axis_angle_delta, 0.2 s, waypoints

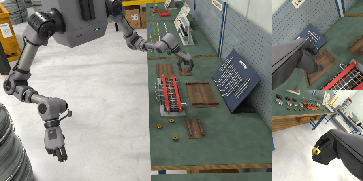R 359 -441 194, 0 0 -100, 87 -50 0, 23, tips 15 27 124, 22 65 125, 5 64 125, -12 43 56, -28 40 51. L 419 439 262, 0 1 -100, -87 -50 0, 28, tips 15 -25 125, 22 -68 126, 5 -68 126, -11 -40 66, -27 -37 59. Base. Camera 1127 -721 955, -60 60 -52, 73 67 -7

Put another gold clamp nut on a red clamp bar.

right position: 0.1 0.1 0.0; rotation: -0.81 0.53 -0.24 0.1; gripper: 0.9; thumb: 0.1 1.3 -0.3; index: -0.1 -0.7 -0.2; middle: 0.0 -0.6 -0.2; ring: 0.0 0.0 0.0; little: 0.0 -0.1 0.0
left position: 0.0 0.1 0.0; rotation: -0.39 -0.72 -0.57 0.3; gripper: 2.8; thumb: 0.0 0.0 0.0; index: 0.0 0.0 0.0; middle: 0.0 0.0 0.0; ring: 0.0 0.0 0.0; little: 0.0 -0.1 0.0
base: -0.2 -0.3 -0.6
